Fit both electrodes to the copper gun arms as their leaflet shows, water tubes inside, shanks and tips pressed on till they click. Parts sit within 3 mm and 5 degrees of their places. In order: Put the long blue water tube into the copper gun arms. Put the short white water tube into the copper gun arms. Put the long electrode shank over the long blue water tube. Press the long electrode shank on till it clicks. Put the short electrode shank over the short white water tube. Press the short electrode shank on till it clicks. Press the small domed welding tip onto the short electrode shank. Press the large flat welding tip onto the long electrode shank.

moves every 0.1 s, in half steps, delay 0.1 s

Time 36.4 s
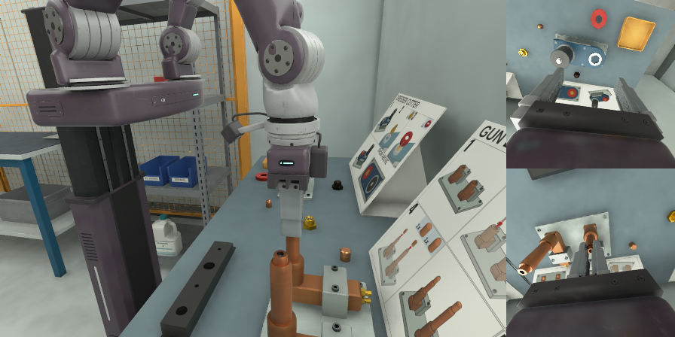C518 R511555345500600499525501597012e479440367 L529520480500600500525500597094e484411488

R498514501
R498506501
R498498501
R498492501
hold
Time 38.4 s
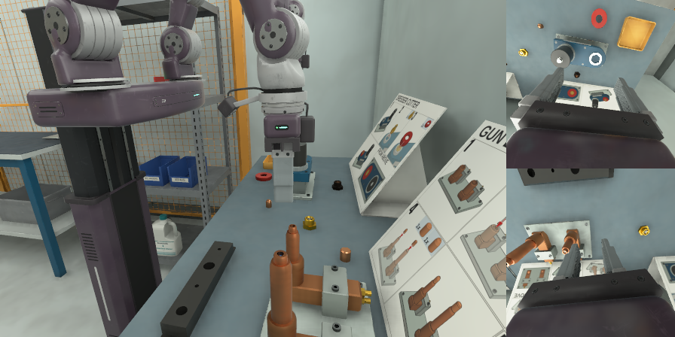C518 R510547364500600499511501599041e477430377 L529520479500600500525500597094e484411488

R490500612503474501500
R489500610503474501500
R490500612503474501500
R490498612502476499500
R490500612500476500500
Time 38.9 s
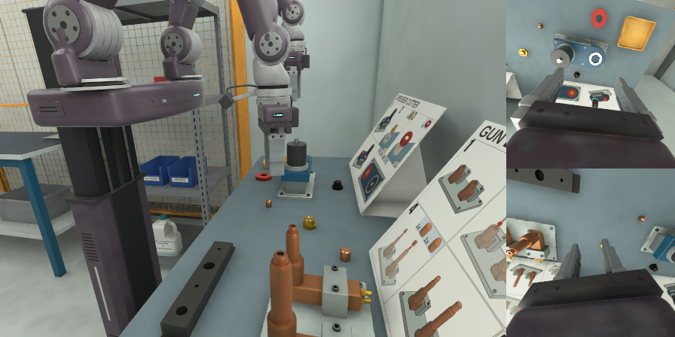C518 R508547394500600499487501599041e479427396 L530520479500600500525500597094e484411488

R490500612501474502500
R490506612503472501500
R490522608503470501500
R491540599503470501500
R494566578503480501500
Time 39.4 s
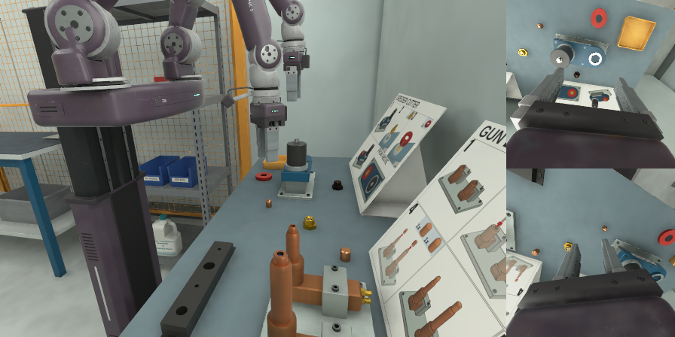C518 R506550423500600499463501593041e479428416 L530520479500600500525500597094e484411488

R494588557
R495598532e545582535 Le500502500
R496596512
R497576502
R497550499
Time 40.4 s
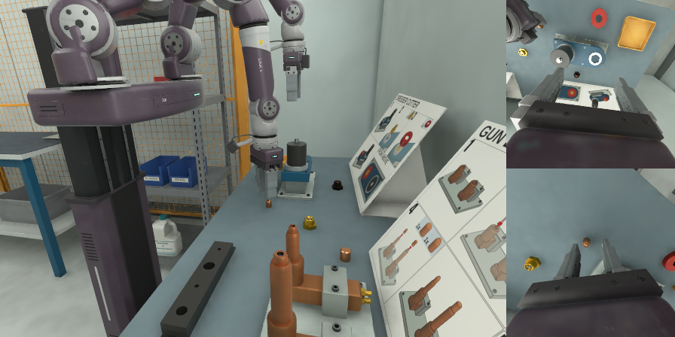C518 R506578434500600500457500590041e490453428 L530521479500600500525500597094e484411488

hold
R498498497
hold
R498500497
hold
R499498498
hold
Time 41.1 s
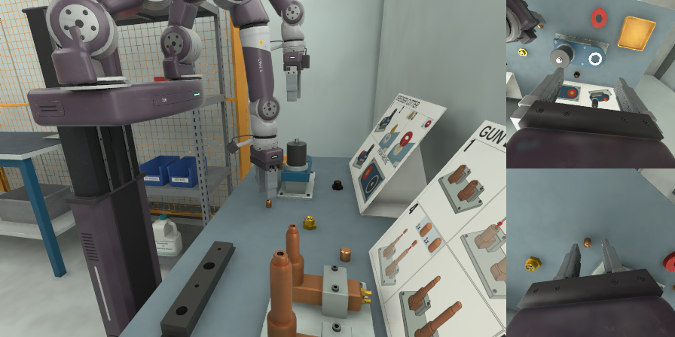C518 R506578433500600500457500590041e490453428 L530521479500600500525500597094e484411488

R499504496
R500512493
R501520490
R500522493
R499522496
R498522497
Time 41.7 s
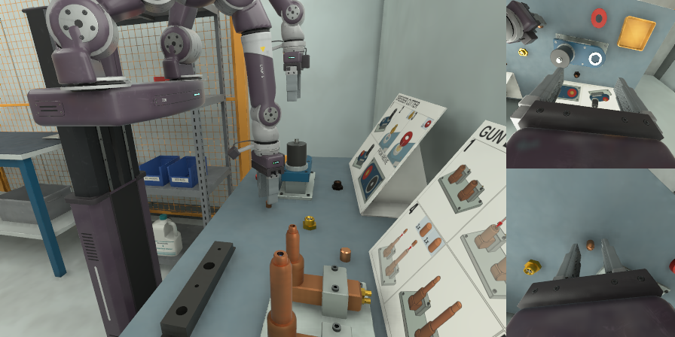C518 R506582432500600500457500590041e491457427 L530521479500600500525500597094e484411488

R499516498
R497506499
hold
hold
R497498499500500500460
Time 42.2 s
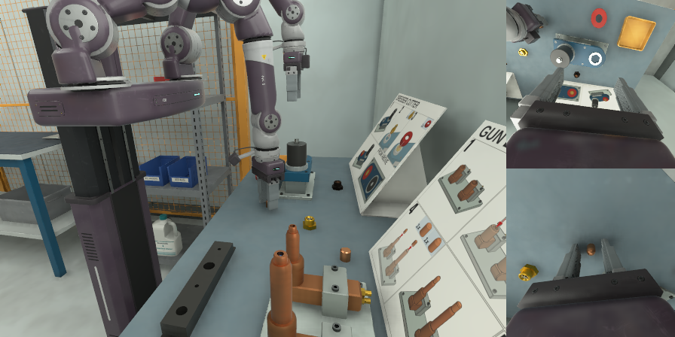C518 R507586431500600500457500590041e492460427 L530521479500600500525500597094e484411488

hold
hold
hold
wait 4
R497482499
R497460499
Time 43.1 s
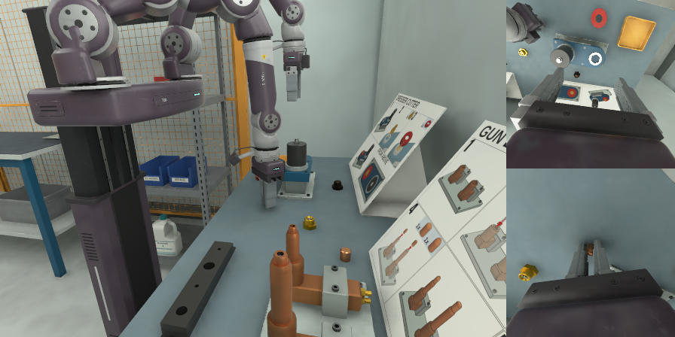C518 R506586432500600500457500590015e492460427 L530521479500600500525500597094e484411488

R497434499
R499416498
R498404494
R498400487
R500404471
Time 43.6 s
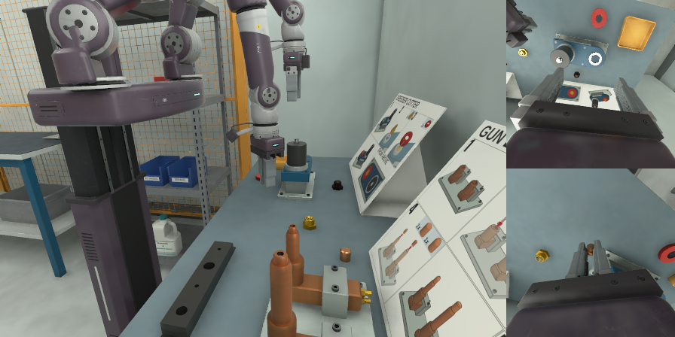C518 R506568431501600500457500590015e487444425 L530521480500600500525500597094e484411488

R501412451
R503430428
R504450411
R504472401
R505486396
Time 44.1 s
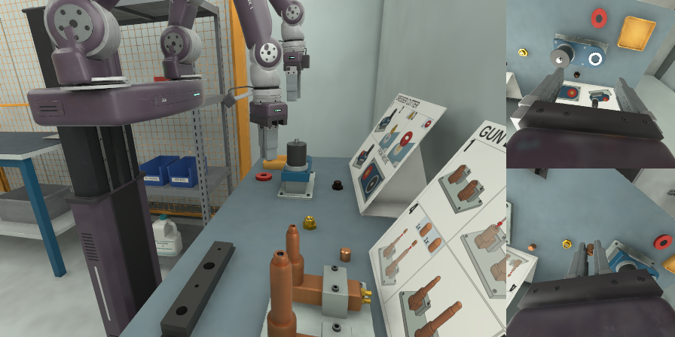C518 R507547417500600500457500590015e479426413 L530521479500600500525500597094e484411488

R504492394
R504494394
R504494394
R504494394
R504494394
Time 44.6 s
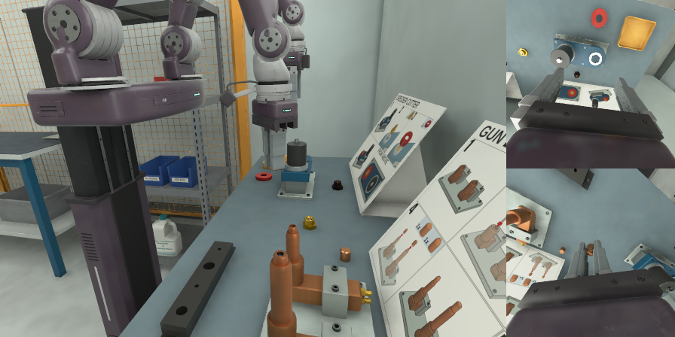C518 R509545389500600501457500590015e478425394 L530520479500600500525500597094e484411488

R507494395
R505494396
R505494396
R503496400
R504494408
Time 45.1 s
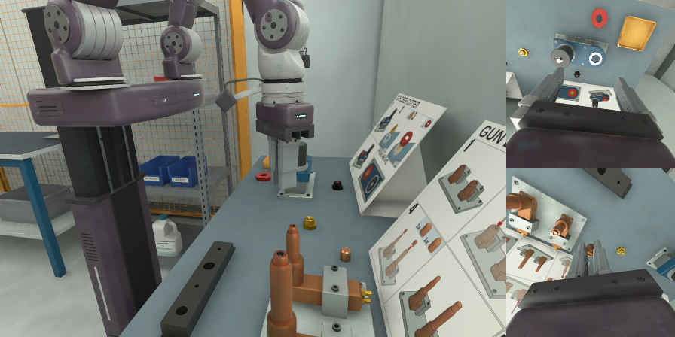C518 R511544361500600500457500590015e476428378 L530520479500600500525500597094e484411488

R504496430499500498500
R502496453
R499498477
hold
hold
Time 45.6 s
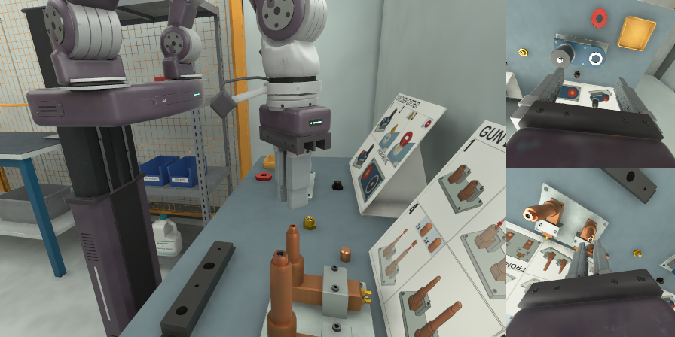C518 R511543345500600500457500590015e475431369 L530520479500600500525500597094e483411488

hold
hold
hold
R499498503
hold
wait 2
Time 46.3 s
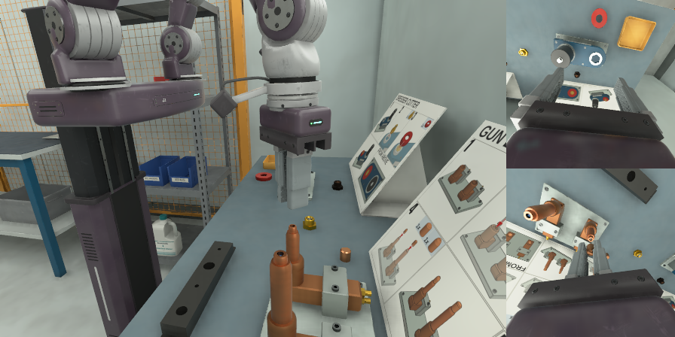C518 R512543345500600500457500590015e475431369 L530520479500600500525500597094e484411488

R496514501
R496530501
R497534499
R498530501
R498522501
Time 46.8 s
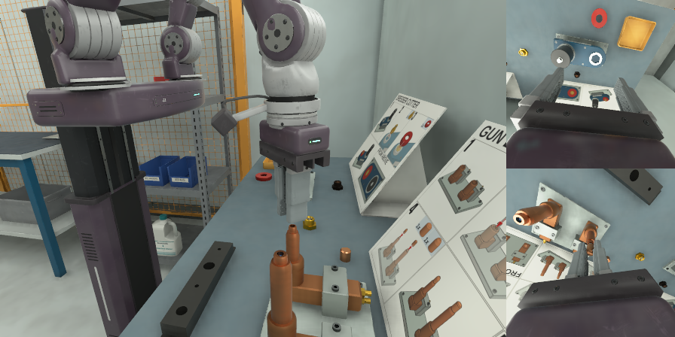C518 R511549345500600500457500590015e476435368 L530520479500600500525500597094e484411488

R498514501
R497506502
hold
hold
hold
R498504501
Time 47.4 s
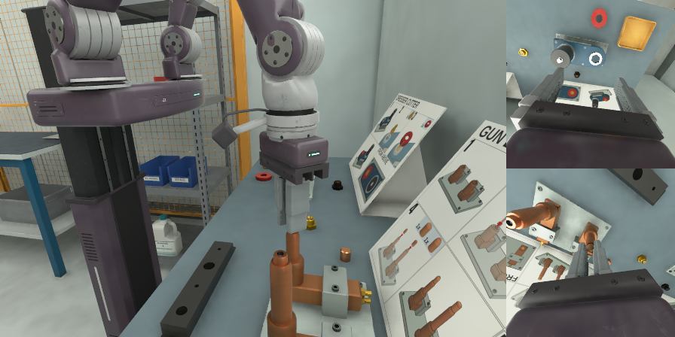C518 R511552345500600500457500590015e478438367 L530520479500600500525500597094e484411488

R498508501
R498510501
R498514501
hold
hold
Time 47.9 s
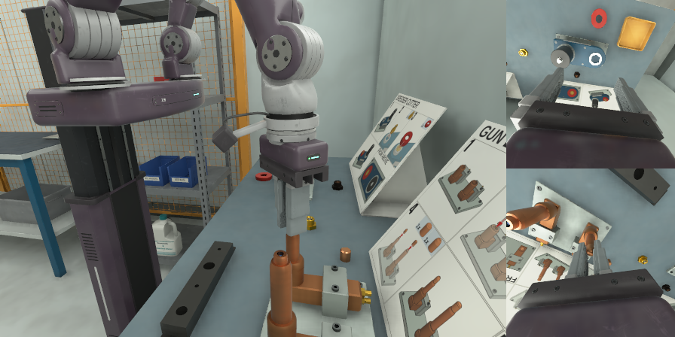C518 R511553345501600500457501590016e478439367 L529520479500600500525500597094e484411488

hold
R498500501
R498492501
R498490501
hold
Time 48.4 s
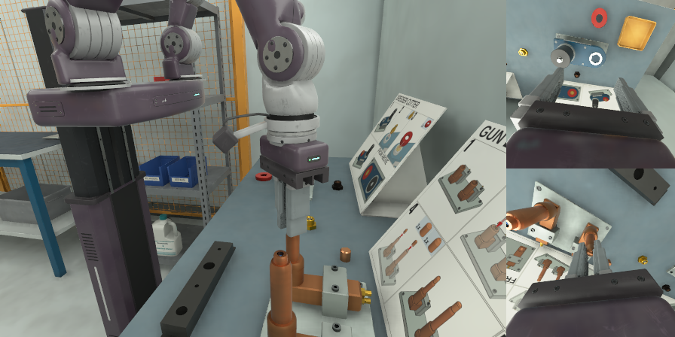C518 R511554345500600500457500590015e478439367 L530521479500600500525500597094e484411488

hold
hold
R498490501500500500527
hold
hold
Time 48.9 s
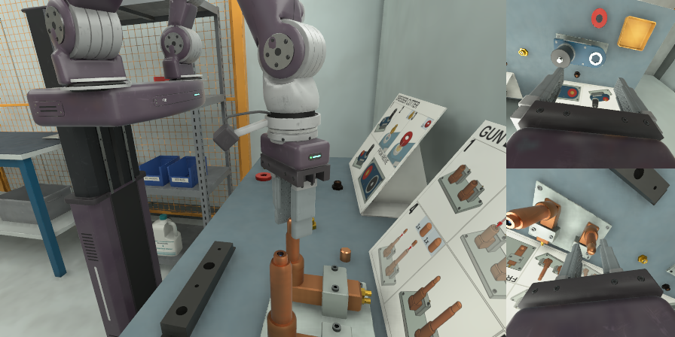C518 R512553345500600500457500590043e478438367 L530520479500600500525500597094e483411488

hold
R498498501
R502484503
R507472510500502500500
R517478522500512500500
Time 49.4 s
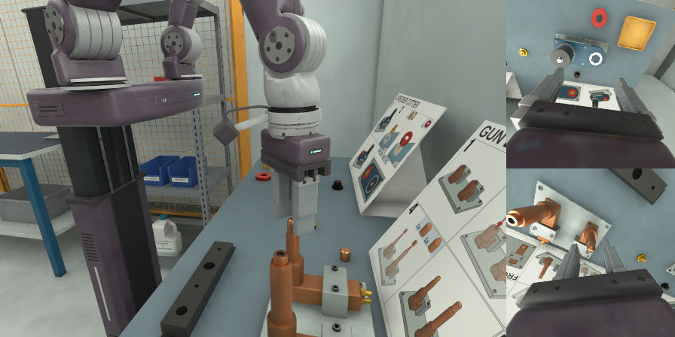C518 R512551345500600500457500590042e477437367 L530520479500600500525500597094e484411488

R527492530500524500500
R537506538500532500500
R545514542500534500500
R547518546500534500500
R547518546500534500500
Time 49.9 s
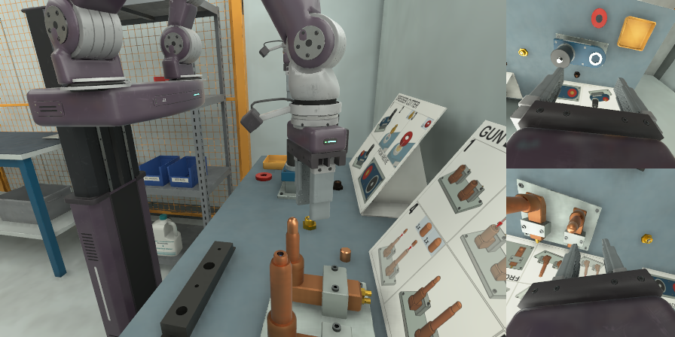C518 R522551354500600500481500598042e482438373 L530520479500600500525500597094e484411488

R544520545500534500500
R543522543501532497500
R538524540501532497500
R535530535499532498503
R533540531499528498500
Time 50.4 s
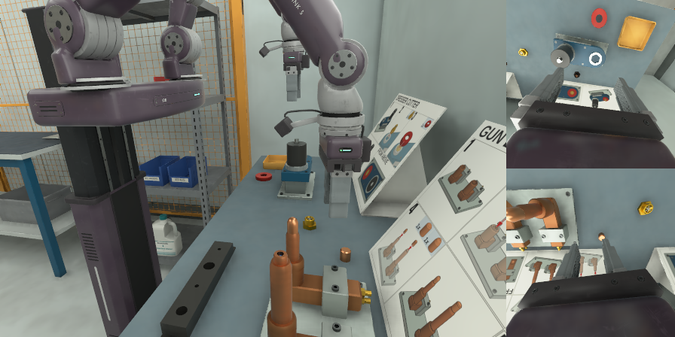C518 R533557365500600500512500599043e489447380 L530520479500600500525500597094e483411488

R530552528502522499500
R524566522502514499500
R517576518
R507564510
R499544503
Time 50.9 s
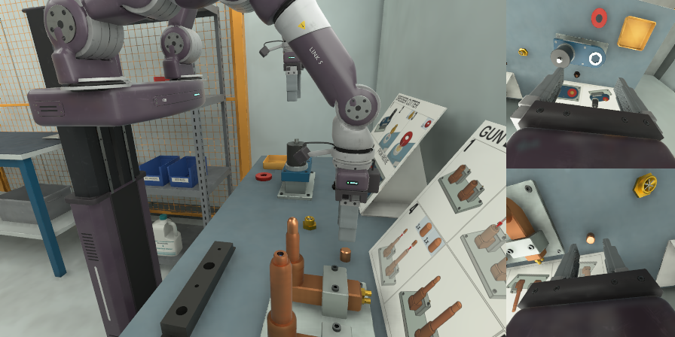C518 R540574372499600500526500596045e495463384 L530521479500600500525500597094e483411488

R497520499
hold
hold
R498498501
R498500501
R500508500
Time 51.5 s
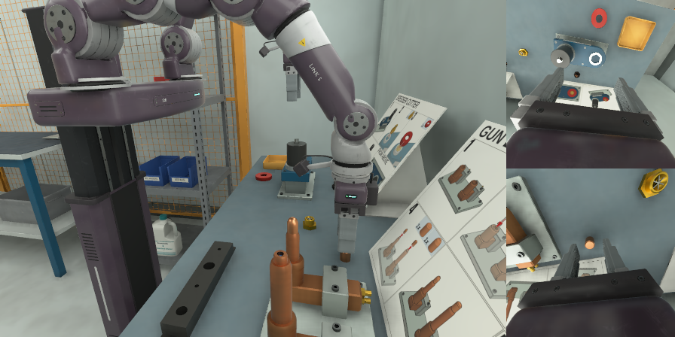C518 R540578372500600500526500597045e496468384 L530520479500600500525500597094e483411488

R499516498
R499522498
R499522498
R499522498
R499518498
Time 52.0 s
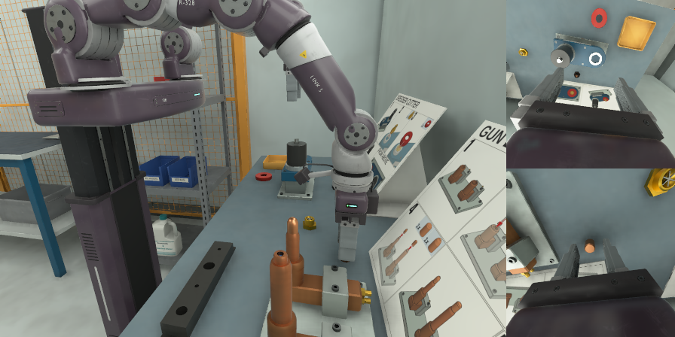C518 R541583371500600500526500597045e496473384 L530520479500600500525500597094e483411488

R497510499
hold
hold
R498498501500500500460
R498498501500500500460
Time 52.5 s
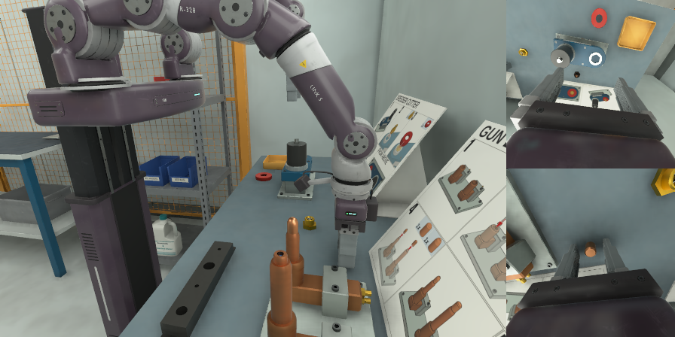C518 R541586371500600500526500597045e496476383 L530520479500600500525500597094e483411488

R497498499499500498469
R497498499
R498498501500500500500
R498498501
hold
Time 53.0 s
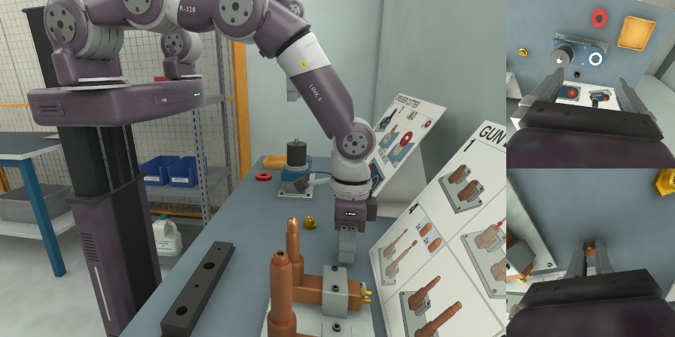C518 R541586371500600500526500597019e496476383 L530520479500600500525500597094e483411488

hold
R497480499
R497460499
R498432501
R497412502
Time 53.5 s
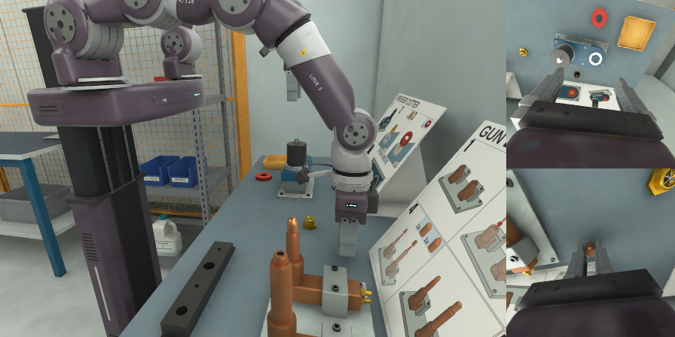C518 R541580371500600500526500597019e496472383 L530521479500600500525500597094e483411488

R495400496
R492396491
R483398478
R472406461
R460424443
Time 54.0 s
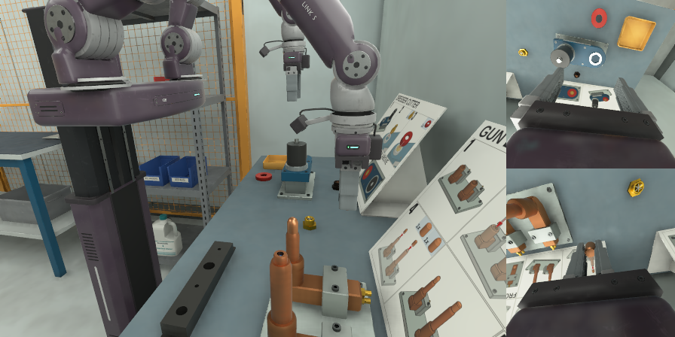C518 R538554368501600500526500597019e492450383 L530521479500600500525500597094e483411488

R451440429
R445456421
R442470416
R439476415
R438478414
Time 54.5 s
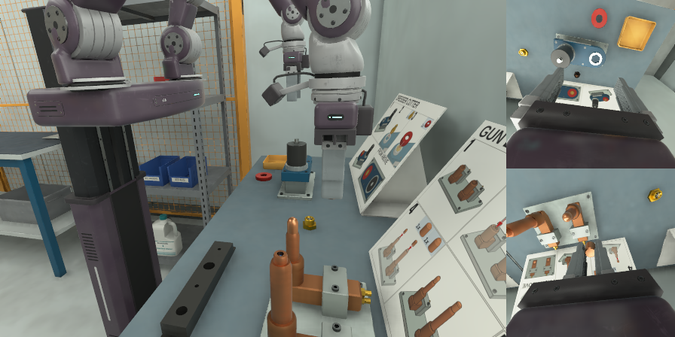C518 R525542348501600500526500597019e481437373 L530520479500600500525500597094e484411488

R438480414
R440480413
R443480418
R448482424
R460486443
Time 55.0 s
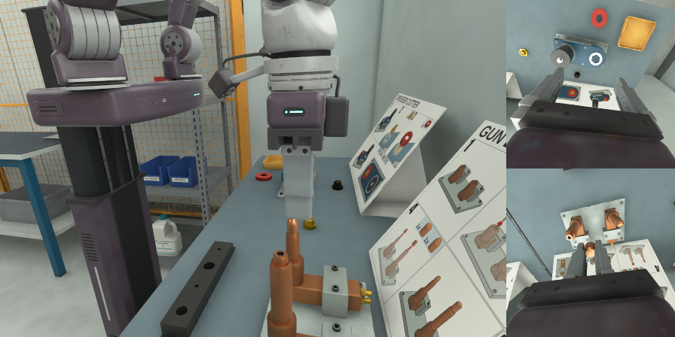C518 R510537325500600500526500597019e471434361 L530520479500600500525500597094e484411488

R473490463
R485494481
hold
hold
hold
